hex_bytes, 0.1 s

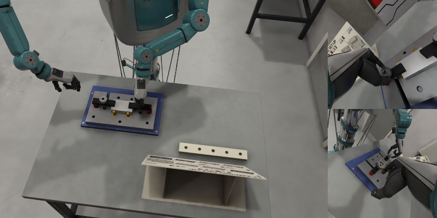R -366 998 736, 0 100 0, 100 0 5, 41, tips 15 8 124, 15 85 125, 6 43 74. L -67 1068 721, 0 100 0, 0 0 100, 19, tips 15 -21 125, 16 -66 126, 7 -44 68. Base. Camera 1180, 3 84 54, 100 -4 0

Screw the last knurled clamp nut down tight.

8008008008008008009228008008008008008008008008007FE7FC7FE800800800F6D7E87ED7FC81D8087FB800800800800800800
